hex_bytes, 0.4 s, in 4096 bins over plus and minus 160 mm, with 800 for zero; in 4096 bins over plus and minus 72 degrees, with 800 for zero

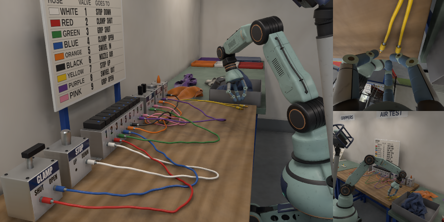R 371 408 1486, 26 89 -38, 86 -4 50, 21, tips 0 -34 146, 10 6 147, -9 5 146. Base. Camera 461, 0 30 95, 100 1 0

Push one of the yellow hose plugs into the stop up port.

81879F9597A17F1758D9E800800800800800800800800800800800800
